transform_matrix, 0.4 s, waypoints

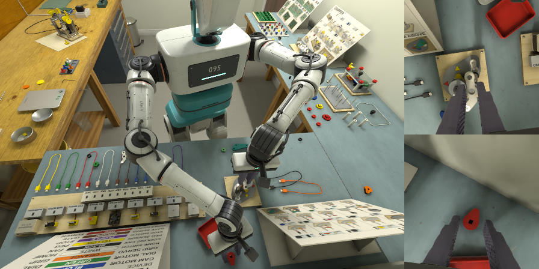R 678 -164 34, 31 1 -95, 3 -100 0, 41. L 500 -34 166, 0 1 -100, -31 -95 -1, 19. Base. Camera 663 -285 782, -53 25 -81, 40 92 2
right matrix: 0.949 0.033 0.315 0.678 0.031 -0.999 0.009 -0.164 0.315 0.001 -0.949 0.034; gripper: 0.041
left matrix: 0.951 -0.310 -0.005 0.500 -0.310 -0.951 0.008 -0.034 -0.007 -0.006 -1.000 0.166; gripper: 0.019
base: 0.000 0.000 0.000

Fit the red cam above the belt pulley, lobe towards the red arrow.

right matrix: 0.948 0.033 0.316 0.678 0.032 -0.999 0.008 -0.163 0.316 0.003 -0.949 0.034
left matrix: 0.957 -0.289 -0.003 0.500 -0.289 -0.957 0.005 -0.041 -0.005 -0.004 -1.000 0.146; gripper: 0.000
